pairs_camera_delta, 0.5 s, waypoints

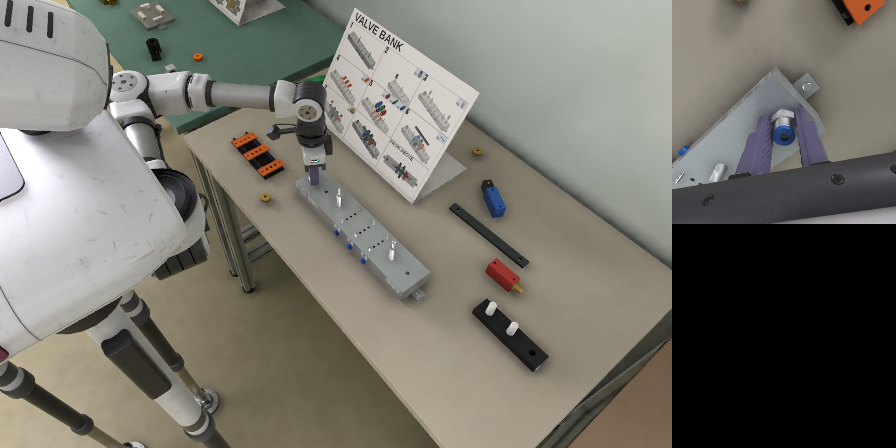R -54 -117 1185, 0 60 80, -16 -79 59, 24. Base. Camera 937, 0 -60 -80

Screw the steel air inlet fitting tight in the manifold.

position x=+0 y=-1 z=+1 rotation rx=+0.0 ry=-0.3 rz=-0.3 grip=+15 | base forward=+0 left=+0 turn_left=+0.0
